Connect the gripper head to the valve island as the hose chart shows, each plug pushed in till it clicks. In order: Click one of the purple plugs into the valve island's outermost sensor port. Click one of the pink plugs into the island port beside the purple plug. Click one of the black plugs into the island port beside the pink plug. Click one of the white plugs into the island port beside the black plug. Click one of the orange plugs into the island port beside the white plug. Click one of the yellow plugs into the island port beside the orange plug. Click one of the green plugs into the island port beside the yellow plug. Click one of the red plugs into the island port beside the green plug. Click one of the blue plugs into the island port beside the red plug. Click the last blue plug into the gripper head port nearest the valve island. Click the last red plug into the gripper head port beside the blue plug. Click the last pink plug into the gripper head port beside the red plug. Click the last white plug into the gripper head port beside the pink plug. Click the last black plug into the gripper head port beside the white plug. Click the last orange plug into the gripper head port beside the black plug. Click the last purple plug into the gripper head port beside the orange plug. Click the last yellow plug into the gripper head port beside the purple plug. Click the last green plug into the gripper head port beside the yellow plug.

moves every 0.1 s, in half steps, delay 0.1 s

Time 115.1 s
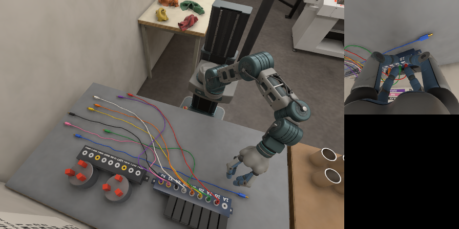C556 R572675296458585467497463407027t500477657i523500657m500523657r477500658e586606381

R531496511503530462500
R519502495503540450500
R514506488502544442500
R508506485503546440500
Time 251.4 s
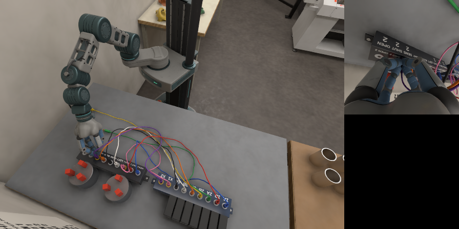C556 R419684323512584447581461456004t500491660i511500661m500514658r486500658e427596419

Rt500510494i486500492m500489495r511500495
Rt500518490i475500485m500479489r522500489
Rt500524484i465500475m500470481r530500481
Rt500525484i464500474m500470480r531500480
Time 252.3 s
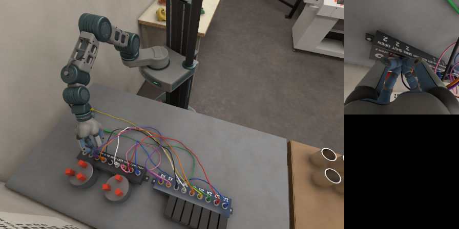C556 R419683324512584447581461456004t500488657i512500658m500512656r487500657e427594420

R491464537t500490501i509500500m500510501r491500501
R484458552507494505500i508500500
R478458566516488512500t500497500
R470464581527478522500
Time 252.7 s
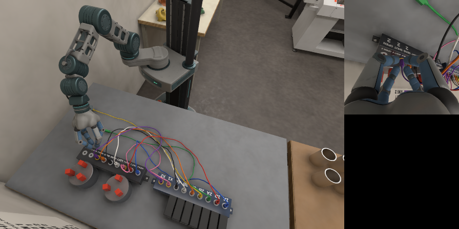C556 R416676333511586450583465457024t500478658i522500658m500521657r478500658e428589429

R462468594536470531500
R457478601541464536500
R457488599545462539500
R460498595549462541500
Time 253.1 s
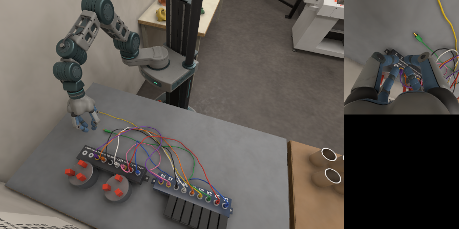C556 R408670353498596474596494472026t500477658i523500658m500522657r478500658e431584436

R460504593549462541500
R463514590549462541500
R465520588549462541500
R466526584548462543500
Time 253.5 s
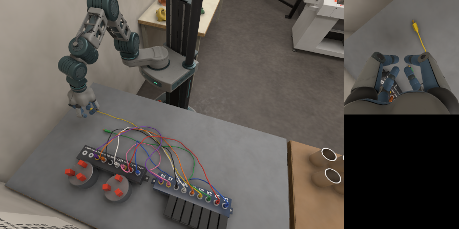C556 R399672373474596502596526503026t500477658i523500658m500522657r478500658e438582434

R466532580548462543500e530518464
R470538568545464541500
R476544553539468536500
R485542534527478524500
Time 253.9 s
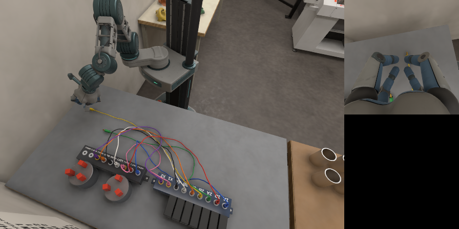C556 R392679389445582519581545538026t500477658i523500658m500522657r478500658e443586427

R491536517514488514500
R497522510
hold
R500502500502500500500
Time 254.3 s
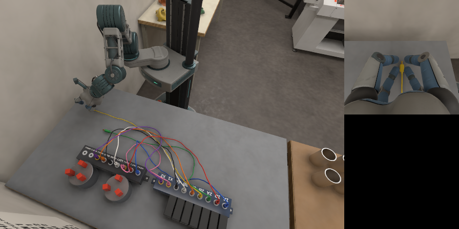C556 R390685393437574522573548549026t500477658i523500658m500522657r478500658e444588423

hold
hold
R502516498
R502534498
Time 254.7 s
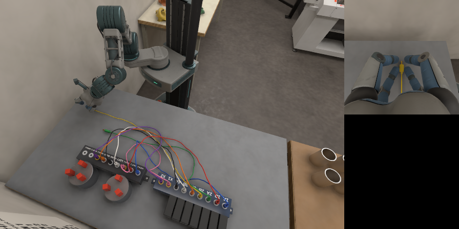C556 R390685393437574523573547549026t500477658i523500658m500522657r478500658e445589422

R502544498
R500542500
R500534500
R500524500
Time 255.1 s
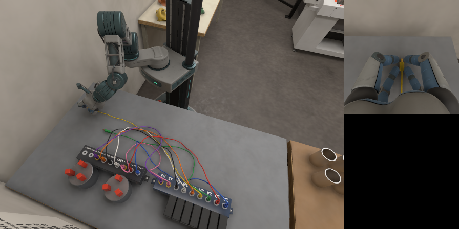C556 R390693393437574523573547549026t500477658i523500658m500522657r478500658e445592418

R502512500
hold
hold
Rt500505500i494500500m500495500r506500500
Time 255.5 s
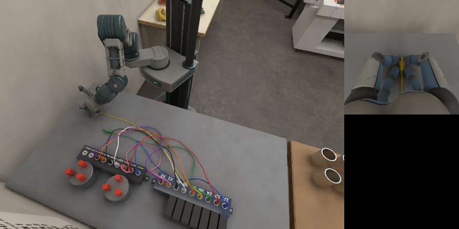C556 R390696393437574523573547549026t500477658i523500658m500522657r478500658e445594417

hold
Rt500505500i494500500m500495500r506500500
Rt500505500i494500500m500495500r507500500
Rt500505500i494500500m500494500r507500499
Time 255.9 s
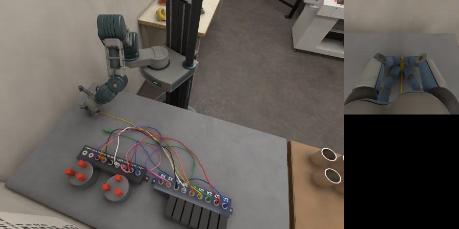C556 R390696393437574523573547549017t500483658i517500658m500519658r482500659e445594417

Rt500506500i494500500m500493500r508500499
Rt500506500i494500500m500492499r509500498
R498502500t500506500i494500500m500490498r509500498
Rt500506499i494500499m500489497r510500497
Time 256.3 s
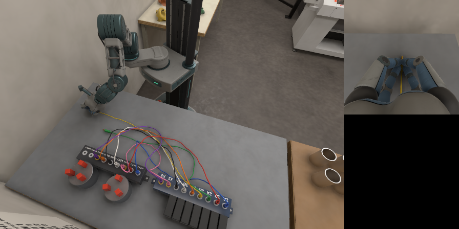C556 R390696393437574523573547549009t500489658i511500659m500517660r485500660e445594417

R498500500t500504498i495500497m500492496r508500496
Rt500505497i493500496m500489495r511500495
R498500502t500504497i495500496m500490495r509500495
Rt500500498i499500498m500494497r505500497
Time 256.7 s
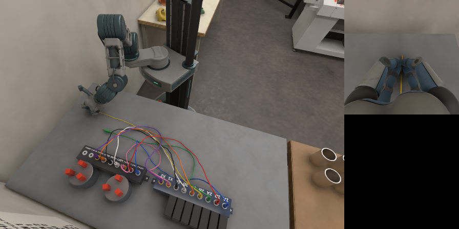C556 R390695393437574523573547549006t500490659i510500659m500515660r486500660e444594417

Rt500498499i502500499m500496497r502500497
Rt500498499i502500499
Rt500499500r503500497
Rm500495497r504500497
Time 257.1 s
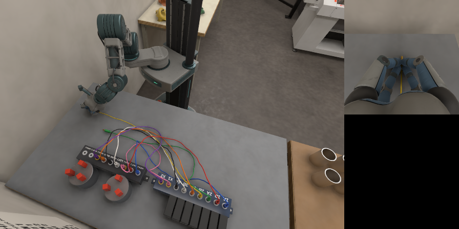C556 R390695393437574523573547549009t500487657i513500658m500515659r485500659e444594417

R500494500m500494497r505500497
R500488500t500501500i499500500r506500497
R502478500m500493497r507500497
R502470498
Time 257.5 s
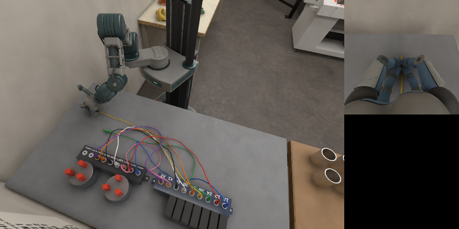C556 R390694393437574523573547549008t500488658i513500658m500515658r484500658e445592418

R502464498m500492497r508500497
R502466500r509500497
R502478500m500491496
Rr510500496
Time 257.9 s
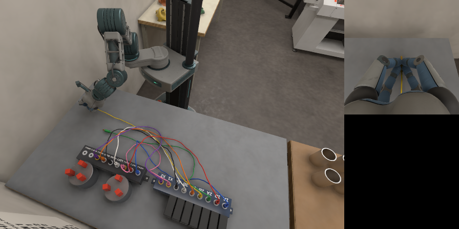C556 R391687393437574522573547549008t500488658i513500658m500515659r485500659e445589421

Rm500490495r510500495
Rm500489495r511500495
hold
R503492490496502497500m500488494r512500494
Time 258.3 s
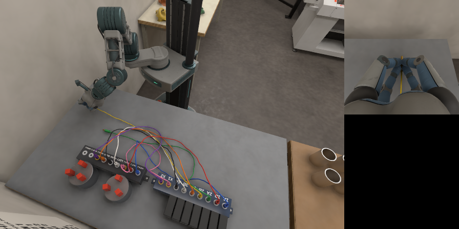C556 R391687393437574523573547549008t500488658i513500658m500515659r485500659e445589421

R506480475489506490500m500487494
R512472457479512481500m500487494r513500494
R516466444468518473500m500486493r513500493
R517466436462522466500r514500493
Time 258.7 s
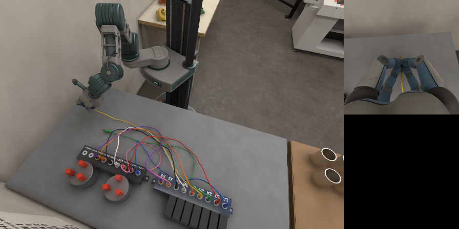C556 R394682384448584516582544536008t500488658i513500658m500515659r485500659e442586426

R516468434459524464500m500485492r514500492
R513472435457524463500
R515476436457522463500r515500492
R517480438457522461500m500484492r515500492
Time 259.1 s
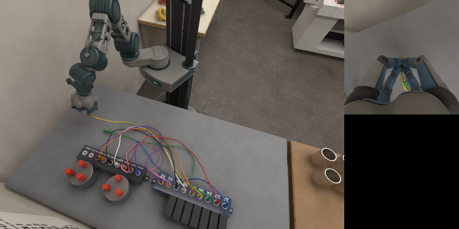C556 R398676370472596496595528510008t500488658i513500658m500515659r485500659e436583434

R517484438455524461500m500484491r516500491e460506537
R517488438455524461500m500483491
R517490438455522461500m500483491r517500491
R519494436455522461500m500483490r517500490
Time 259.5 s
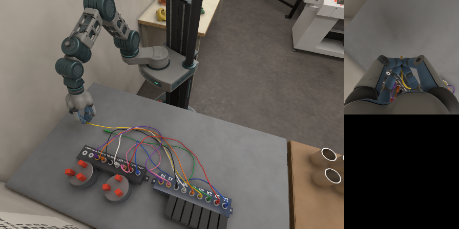C556 R402673356494595469599502488007t500488658i513500658m500514659r485500659e429585439

R519498436455524461500m500482490r518500490
R517500438455524461500
R519504436455522461500m500482490
R519510436457522461500m500481489r519500489
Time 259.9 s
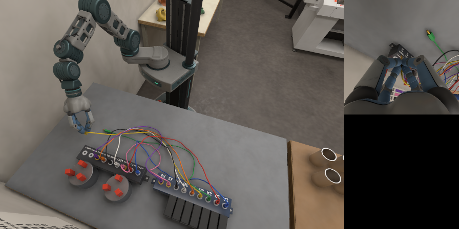C556 R406673342510580441593471476007t500488658i513500658m500514658r485500658e423588439

R521516436457522463500
R519524442464520469500r520500489
R515528452475514478500m500480489
R511528463484508488500m500480488r521500488
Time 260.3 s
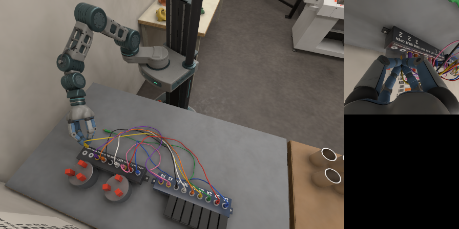C556 R410676330516562423581448474007t500488658i513500658m500514658r485500658e419593435

R508528475
R504522486m500479488
R501512494m500479487r522500487
hold
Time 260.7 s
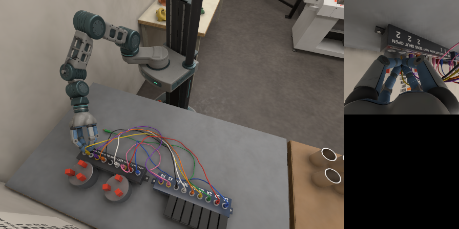C556 R411680325516557420579443475007t500488658i513500658m500514658r485500659e417598429

Rm500478487r523500487
Rr523500486
R500500500500500498500r524500486
R502502500503500496500m500477486
R502506500505500495500r525500485
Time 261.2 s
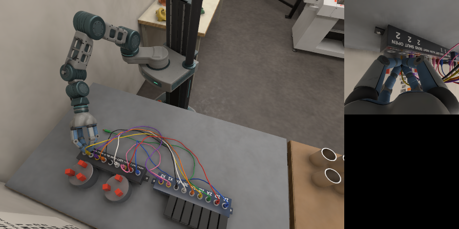C556 R411681325517558420578443475007t500488658i513500658m500514658r485500659e417598429

R502506500505500497500
R500506500502500498500m500476485
R500506500m500475485r526500484
R500506500
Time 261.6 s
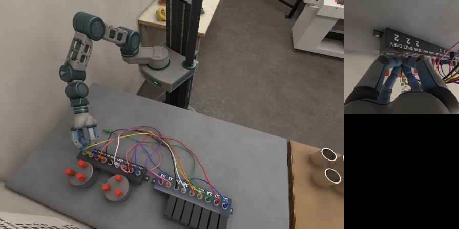C556 R411682325518559421577442474007t500488658i513500658m500514658r485500658e417599428

R500506500m500475485
Rm500474484r527500483
R500504502
Rm500474484r528500483
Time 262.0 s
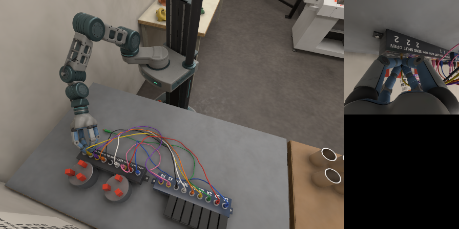C556 R411683325518559421577442474007t500488658i513500658m500514658r486500658e417599428

Rm500473483r528500482
hold
Rr529500482
R500504500m500472482r529500481
R500510500r530500481
R500516500
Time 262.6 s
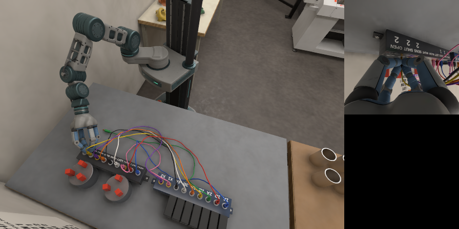C556 R411683325518559421577442474007t500488658i513500658m500514658r486500658e416600427

R500522502m500471481r530500480
R500524502r531500480
R500524502506500501500m500470481
R502524500518500503500m500470480r531500479
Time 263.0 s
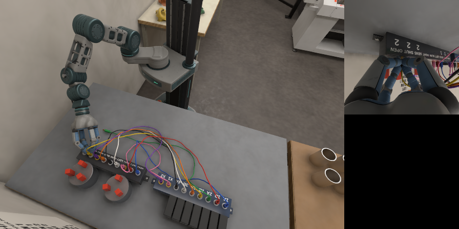C556 R411685325518558420577442475007t500488658i513500658m500514658r486500658e416601427

R502522500534500505500r532500479
R502516498543500508500m500469479
R502510500549500509500r532500478
R502508502543502508500r533500478
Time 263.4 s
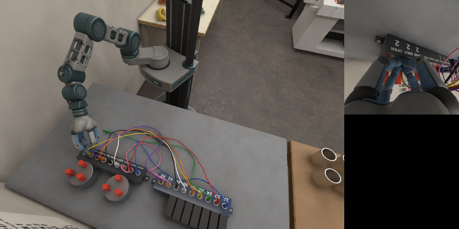C556 R411685325515576437580453462007t500488658i512500658m500514658r485500659e421597423

R500508502530502504500m500468479
R499508504t500506500i495500500m500489494r512500494
R499504506508500501500m500495498r505500498
R499502504t500506499i494500499m500497498r503500498
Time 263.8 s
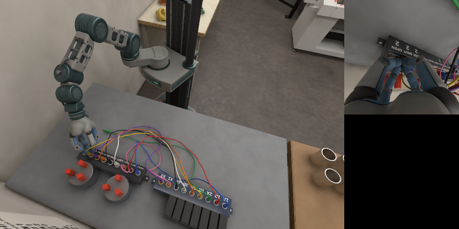C556 R411685326513583446581460457006t500490659i512500659m500516659r484500659e423596420

R502498502t500508499i492500499m500497499
Rt500508498i491500498r504500498
R500496500i490500498r503500499
Rt500511494i487500493m500490495r510500495
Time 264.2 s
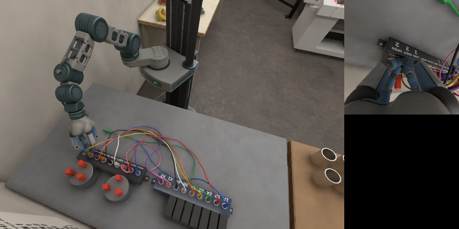C556 R411684326512584447581461456004t500491661i511500661m500514658r485500658e423596420

Rt500518489i476500485m500480489r520500489
Rt500512492i482500488m500485492r516500492
Rt500508494i487500492m500491496r510500496
Rt500505496i491500495m500497499r505500498
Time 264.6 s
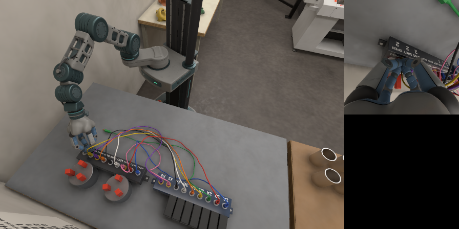C556 R411684326512584448581461456000t500492659i511500660m500510656r488500657e423596420

Rt500503497i494500495m500498499r503500498
R500500502t500497498i500500497m500503500r499500499
R499496506t500491499i507500498m500507501r495500500
R498488512t500493499i505500499m500506501r497500500
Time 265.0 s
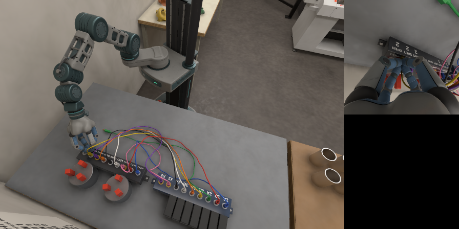C556 R411684327512584447581461456006t500487657i513500658m500513657r486500657e423595421

R497478524t500489500i511500499m500510500r491500500
R497468538502500500500i508500500m500508500
R497462548511492508500t500495500
R501464551521480519500i502500500
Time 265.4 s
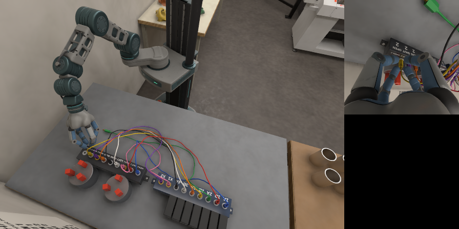C556 R410678334511586450582464457026t500477657i523500658m500522657r478500657e424591427

R511472548534470531500
R517480547543462539500
R522488544548458543500t500501500i499500500
R523498538550456544500
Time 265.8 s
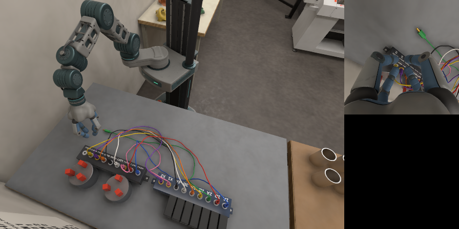C556 R412673345497597476597497474027t500477657i523500658m500523657r477500657e433587426

R525506534550458546500
R528512530550458546500m500499500
R530518529552456546500
R530524527552456548500
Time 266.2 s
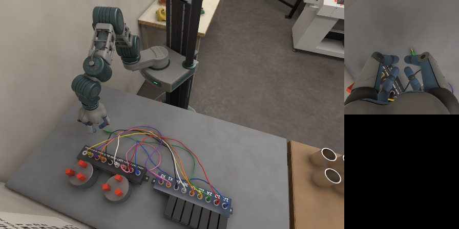C556 R417675352470595505595530510026t500477657i522500658m500522657r477500657e447588413

R527532524550460548500
R523536520546462543500
R516536514536470533500
R511534510523480524500
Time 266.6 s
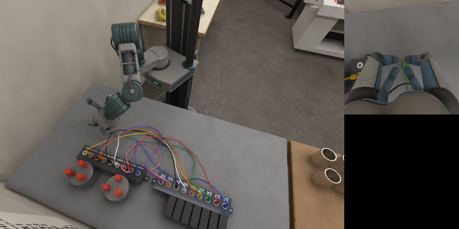C556 R420682357442579520577545545026t500477657i522500658m500522657r477500657e464595398

R505524505
R502512502503496505500
R500502500
hold
